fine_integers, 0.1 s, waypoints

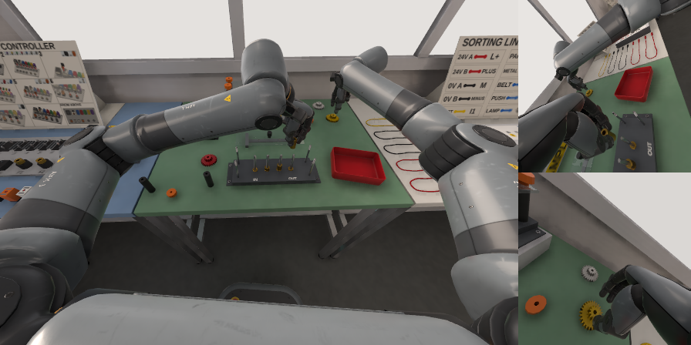R 806 -276 861, -1 0 -100, 100 -10 -1, 33, tips 16 23 124, 26 72 125, 6 72 124, -13 40 67. L 499 -71 936, 0 1 -100, -69 72 0, 6, tips 17 -35 123, 25 -59 125, 6 -57 125, -14 -42 57. Base. Camera 126 4 1251, 62 4 -78, 6 -100 0
80623,-27624,86146,-23271,-21063,101,3256,1647,2262,12354,2577,7158,12450,560,7178,12448,-1312,4040,6656,49872,-7074,93564,-11703,29130,89,623,1694,-3502,12327,2454,-5855,12450,560,-5696,12467,-1352,-4248,5657,0,0,0

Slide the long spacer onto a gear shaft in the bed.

80589,-27591,86145,-23182,-21122,159,3216,1653,2241,12356,2621,7158,12449,560,7182,12444,-1326,4030,6627,49049,-7729,93301,-11800,29083,71,0,1800,-4275,12088,2455,-5275,12268,560,-5212,12268,-1327,-4138,5751,-2,3,3
